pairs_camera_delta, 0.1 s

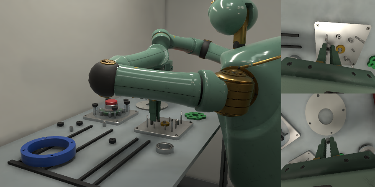R 87 -26 1284, 0 97 24, 74 -16 65, 12. L 50 82 1024, 0 97 23, 61 -19 77, 12. Base. Camera 1195, 0 -97 -24

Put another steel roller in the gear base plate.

R: position x=+0 y=+0 z=+0 grip=-12 | L: position x=-1 y=+3 z=+0 grip=-12 | base forward=+0 left=+0 turn_left=+0.0
